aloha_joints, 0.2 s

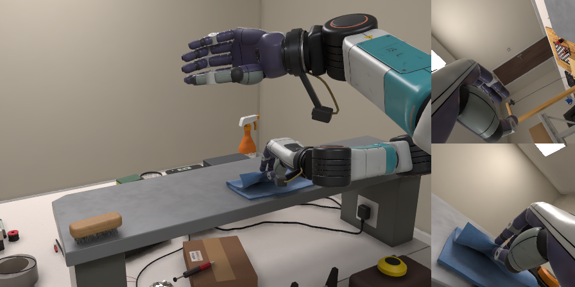R joints 67 27 -69 94 -11 -113 84, 643 -216 47, 41 -49 -77, 49 -59 64, 0, tips 16 43 122, 21 61 122, 3 53 125, -12 50 120, -28 52 107. L joints 107 33 -85 95 29 -62 -12, 698 108 311, 83 54 -15, -54 84 0, 30, tips 15 -25 122, 21 -70 123, 4 -70 123, -12 -71 120, -28 -72 108. Torso joints 476. Camera 486 720 409, 27 -91 -30, -96 -28 -1
[1.872, 0.579, -1.490, 1.659, 0.507, -1.084, -0.210, 0.33, 0.015, -0.025, 0.122, 0.021, -0.070, 0.123, 0.004, -0.070, 0.123, -0.012, -0.071, 0.120, -0.028, -0.072, 0.108, 1.176, 0.479, -1.196, 1.647, -0.194, -1.967, 1.469, 0.00, 0.016, 0.043, 0.122, 0.021, 0.061, 0.122, 0.003, 0.053, 0.125, -0.012, 0.050, 0.120, -0.028, 0.052, 0.107, 0.476]

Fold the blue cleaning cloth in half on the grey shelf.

[1.872, 0.579, -1.490, 1.659, 0.507, -1.083, -0.209, 0.33, 0.015, -0.024, 0.122, 0.021, -0.069, 0.123, 0.004, -0.070, 0.123, -0.012, -0.071, 0.120, -0.028, -0.072, 0.108, 1.165, 0.474, -1.204, 1.651, -0.205, -1.976, 1.476, 0.00, 0.016, 0.056, 0.116, 0.021, 0.058, 0.122, 0.004, 0.044, 0.121, -0.012, 0.050, 0.120, -0.028, 0.052, 0.107, 0.476]
